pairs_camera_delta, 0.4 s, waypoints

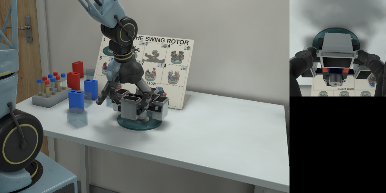R -50 17 1095, 9 77 63, -92 -18 35, 79, tips 0 -53 176, 30 106 172, 0 49 178, -30 94 176. Base. Camera 514, 3 -93 -36

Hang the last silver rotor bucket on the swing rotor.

position x=+0 y=+9 z=+3 rotation rx=+0.1 ry=+0.1 rz=-0.1 grip=-14 thumb thumb_x=+0 thumb_y=+8 thumb_z=-1 index index_x=+0 index_y=+2 index_z=-1 middle middle_x=+0 middle_y=-13 middle_z=-1 ring ring_x=+0 ring_y=+0 ring_z=+0 | base forward=+0 left=+0 turn_left=+0.0
